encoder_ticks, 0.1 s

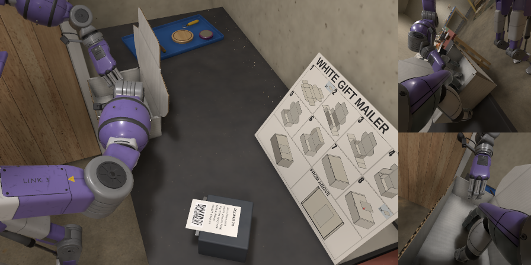R joints 81 -9 -87 75 66 -53 -9, 341 270 837, -7 0 -100, -1 100 0, 53, tips 14 10 124, 21 77 125, 4 77 124, -12 81 122. L joints 116 108 -122 108 124 -44 -111, 307 430 864, 32 10 -94, -20 98 4, 27, tips 15 -26 124, 21 -69 125, 4 -68 125, -13 -68 122. Torso joints 448. Base. Camera 437 -520 1615, 11 67 -74, 99 -16 0
2973,1948,1053,2907,2798,1447,1950,53,14,10,124,21,77,125,4,77,124,-12,81,122,3370,3281,661,3273,3460,1545,784,27,15,-26,124,21,-69,125,4,-68,125,-13,-68,122,448,0,0,2048

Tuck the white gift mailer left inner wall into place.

2958,1950,1046,2889,2799,1464,1933,38,16,17,124,21,78,125,4,79,126,-12,81,122,3372,3279,660,3269,3464,1543,782,26,16,-26,124,21,-67,125,4,-68,125,-13,-68,122,448,0,0,2048
